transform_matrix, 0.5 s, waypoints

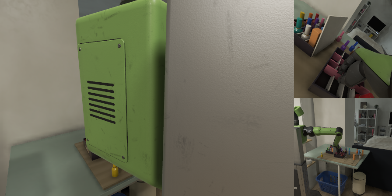R 401 -426 892, 7 -1 -100, 97 -21 7, 0, tips 16 39 125, 24 53 126, 6 53 126, -10 42 59. Base. Camera -127 218 1310, 59 -78 -22, -80 -60 0
matrix: 0.214 0.974 0.075 0.401 0.977 -0.214 -0.009 -0.426 0.007 0.075 -0.997 0.892; gripper: 0.000; thumb: 0.016 0.039 0.125; index: 0.024 0.053 0.126; middle: 0.006 0.053 0.126; ring: -0.010 0.042 0.059
base: 0.000 0.000 0.000

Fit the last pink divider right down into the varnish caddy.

matrix: 0.214 0.974 0.075 0.401 0.977 -0.214 -0.010 -0.426 0.006 0.075 -0.997 0.880; thumb: 0.016 0.045 0.123; index: 0.023 0.049 0.124; middle: 0.006 0.050 0.123
